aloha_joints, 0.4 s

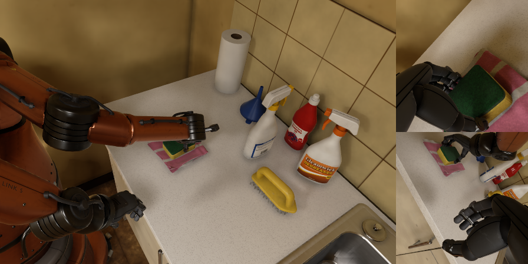R joints -15 38 -11 118 -110 -19 56, 449 -30 142, 0 0 -100, 47 88 0, 27, tips 13 19 105, 18 59 105, 3 59 105, -11 59 102. L joints -28 96 -80 77 37 66 112, 492 316 31, 8 9 -99, 72 -69 -1, 58, tips 13 -4 104, 17 -76 106, 3 -73 105, -10 -74 102. Torso joints 255. Camera 631 -305 768, -9 68 -73, 97 22 8
[-0.484, 1.671, -1.401, 1.336, 0.646, 1.144, 1.957, 0.72, 0.013, -0.004, 0.104, 0.017, -0.076, 0.106, 0.003, -0.073, 0.105, -0.010, -0.074, 0.102, -0.256, 0.656, -0.185, 2.053, -1.915, -0.323, 0.974, 0.33, 0.013, 0.019, 0.105, 0.018, 0.059, 0.105, 0.003, 0.059, 0.105, -0.011, 0.059, 0.102, 0.255]

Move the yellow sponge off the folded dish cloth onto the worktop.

[-0.496, 1.655, -1.407, 1.349, 0.637, 1.151, 1.948, 0.49, 0.013, -0.012, 0.104, 0.017, -0.070, 0.105, 0.003, -0.070, 0.105, -0.010, -0.067, 0.102, -0.255, 0.656, -0.184, 2.053, -1.914, -0.323, 0.973, 0.34, 0.012, 0.019, 0.104, 0.018, 0.060, 0.105, 0.003, 0.059, 0.105, -0.011, 0.059, 0.102, 0.255]
